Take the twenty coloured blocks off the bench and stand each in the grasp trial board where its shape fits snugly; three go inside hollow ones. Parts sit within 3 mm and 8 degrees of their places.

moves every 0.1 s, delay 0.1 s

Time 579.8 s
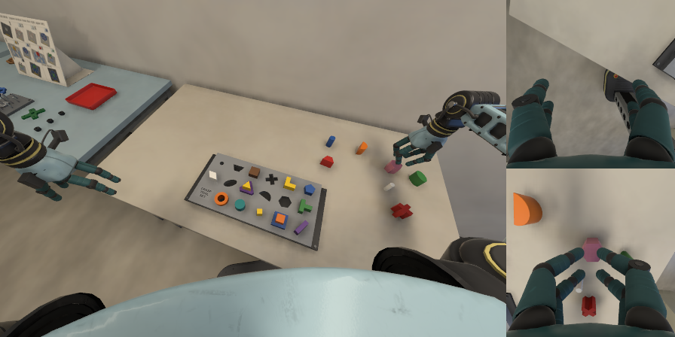C557 R634621339501600499597499478017t519484631i519516631m481516631r481484631e621554260 L390598297500600499599500513112t519566631i519434631m481434631r481566631e370549221

hold
hold
hold
hold
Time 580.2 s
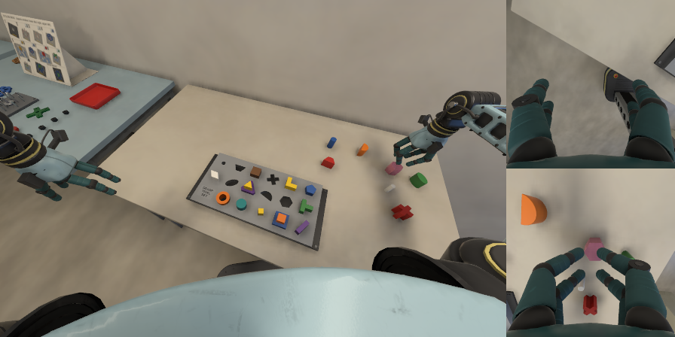C557 R634620340501600500597499478017t519484631i519516631m481516631r481484631e622554265 L390598299501600500599499513112t519566631i519434631m481434631r481566631e372549224

hold
hold
hold
hold
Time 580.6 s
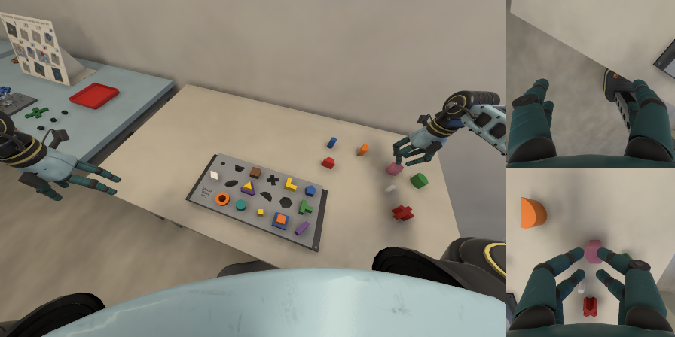C557 R634621340501600499597499478017t519484631i519516631m481516631r481484631e622554264 L390598298500600499599500513112t519566631i519434631m481434631r481566631e371549224

hold
hold
hold
R500500498t500498500i500502500m500502500r500498499
